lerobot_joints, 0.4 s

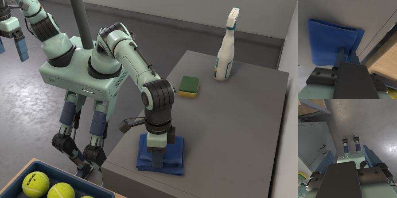R joints -46 19 0 81 -20 89 46, 296 23 1095, 0 0 -100, 0 -100 0, 94. L joints 20 39 -44 44 22 80 57, 370 583 926, 4 4 -100, 94 33 5, 22. Torso joints 280. Camera 872 791 1581, -71 -33 -63, -43 91 0
{"right_j1.pos": -45.6, "right_j2.pos": 18.6, "right_j3.pos": 0.0, "right_j4.pos": 81.0, "right_j5.pos": -20.0, "right_j6.pos": 88.9, "right_j7.pos": 45.9, "right_grip.pos": 100, "left_j1.pos": 20.0, "left_j2.pos": 39.4, "left_j3.pos": -44.4, "left_j4.pos": 43.9, "left_j5.pos": 21.6, "left_j6.pos": 80.4, "left_j7.pos": 57.3, "left_grip.pos": 24, "t1.pos": 280.0}

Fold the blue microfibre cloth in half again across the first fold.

{"right_j1.pos": -45.6, "right_j2.pos": 18.6, "right_j3.pos": 0.0, "right_j4.pos": 81.0, "right_j5.pos": -20.0, "right_j6.pos": 88.9, "right_j7.pos": 45.9, "right_grip.pos": 100, "left_j1.pos": 18.9, "left_j2.pos": 38.4, "left_j3.pos": -44.7, "left_j4.pos": 46.7, "left_j5.pos": 21.1, "left_j6.pos": 78.6, "left_j7.pos": 56.9, "left_grip.pos": 13, "t1.pos": 279.9}
